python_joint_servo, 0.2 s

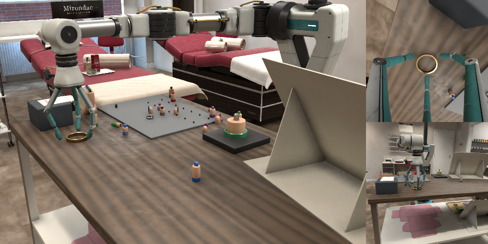R joints 96 24 -89 25 -91 91 6, 771 -288 880, -1 0 -100, -100 7 1, 80, tips 0 -47 199, 41 23 199, -40 23 199. Torso joints 279. Base. Camera 1196 757 1285, -59 -74 -33, -78 63 -2
arm.servo_j([1.678, 0.417, -1.561, 0.445, -1.583, 1.587, 0.097])
arm.gripper.move(0.080)
arm.move_thumb(0.000, -0.047, 0.199)
arm.move_index(0.041, 0.023, 0.199)
arm.move_middle(-0.040, 0.023, 0.199)
torso.move(0.279)
base.move(0.000, 0.000, 0.000)

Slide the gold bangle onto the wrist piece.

arm.servo_j([1.674, 0.414, -1.561, 0.441, -1.584, 1.582, 0.095])
arm.move_thumb(0.000, -0.046, 0.199)
arm.move_index(0.040, 0.024, 0.199)
